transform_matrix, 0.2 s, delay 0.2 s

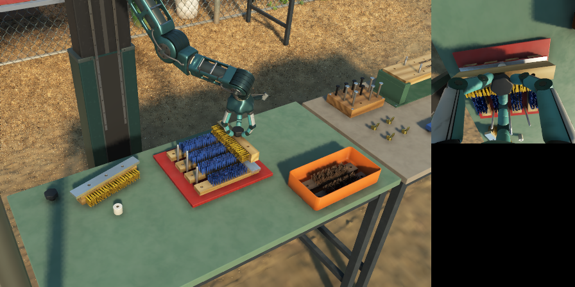R 469 223 126, 0 0 -100, 74 -67 0, 35, tips 0 -28 152, 21 12 151, -21 12 152. Base. Camera 1438 -613 1044, -63 48 -61, 58 81 4
matrix: 0.670 0.743 0.000 0.469 0.743 -0.670 -0.003 0.223 -0.002 0.002 -1.000 0.126; gripper: 0.035; thumb: 0.000 -0.028 0.152; index: 0.021 0.012 0.151; middle: -0.021 0.012 0.152
base: 0.000 0.000 0.000

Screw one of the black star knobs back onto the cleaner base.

matrix: 0.997 -0.076 0.006 0.468 -0.076 -0.997 -0.001 0.223 0.006 0.000 -1.000 0.127; gripper: 0.018; thumb: 0.000 -0.007 0.142; index: -0.003 -0.002 0.136; middle: 0.006 -0.003 0.135
